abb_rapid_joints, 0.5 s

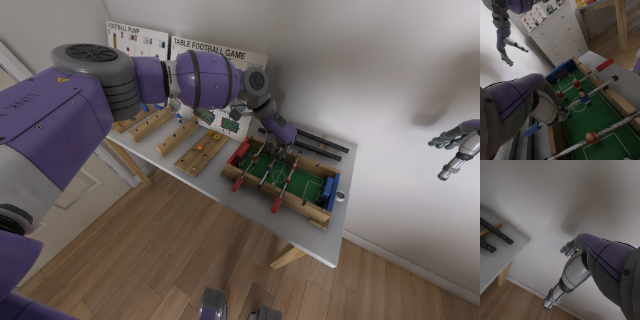R joints 84 75 -46 107 58 -73 45, 539 -396 934, 0 0 -100, 96 -27 0, 96, tips 15 -12 123, 21 106 124, 4 106 125, -13 107 122. L joints 119 24 -104 76 131 -55 -71, 525 -15 851, -1 -6 -100, 27 96 -6, 0, tips 15 -36 124, 16 -56 126, 7 -44 63, -10 -43 56. Torso joints 365. Base. Head 14 52. Camera 178 19 1238, 60 15 -78, 25 -97 0
T_ROB_R: MoveAbsJ [84.1,75.1,-46.5,107.0,57.9,-73.1,45.4], vmax, fine, tool0;
T_ROB_R: g_MoveTo 96.0;
T_ROB_R: Set_thumb [15.1,-12.0,123.1];
T_ROB_R: Set_index [21.1,105.7,124.2];
T_ROB_R: Set_middle [4.0,106.2,125.3];
T_ROB_R: Set_ring [-12.5,106.8,121.6];
T_ROB_L: MoveAbsJ [119.1,24.1,-103.8,76.0,131.0,-55.3,-71.0], vmax, fine, tool0;
T_ROB_L: g_MoveTo 0.0;
T_ROB_L: Set_thumb [15.3,-35.9,124.1];
T_ROB_L: Set_index [16.0,-56.4,125.6];
T_ROB_L: Set_middle [6.9,-44.4,63.1];
T_ROB_L: Set_ring [-10.0,-43.0,55.6];
Set_torso [365.4];
Set_base [0.0,0.0,0.0];
Set_head [14.2,51.6];

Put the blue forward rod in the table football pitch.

T_ROB_R: Set_thumb [14.9,-11.9,123.1];
T_ROB_R: Set_index [21.1,105.6,124.3];
T_ROB_R: Set_middle [3.9,106.2,125.3];
T_ROB_R: Set_ring [-12.6,106.7,121.6];
T_ROB_L: MoveAbsJ [119.2,25.1,-104.4,78.2,129.6,-53.3,-69.9], vmax, fine, tool0;
T_ROB_L: Set_thumb [16.5,-48.9,119.9];
T_ROB_L: Set_index [18.3,-42.3,120.4];
T_ROB_L: Set_ring [-10.0,-42.2,56.1];
Set_base [0.0,0.2,0.0];
